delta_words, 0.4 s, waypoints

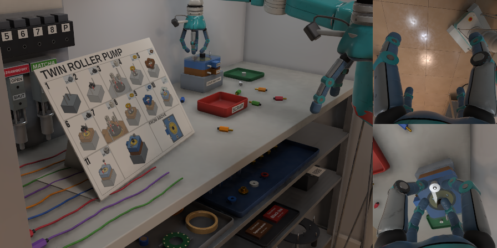R 33 326 1545, 1 100 0, 15 -1 99, 35, tips 0 -24 123, 24 0 123, 0 24 124, -24 0 123. L 274 218 630, 0 100 0, -19 0 98, 126, tips 0 73 123, 73 0 123, 0 -73 123, -73 0 123. Base. Camera 484, 0 37 93, 100 -1 0

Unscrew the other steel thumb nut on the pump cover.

R left 1 down 24 away 1 tipaway 0 open 1t500500500i500500500m500501500r500500500 L right 0 B500500500
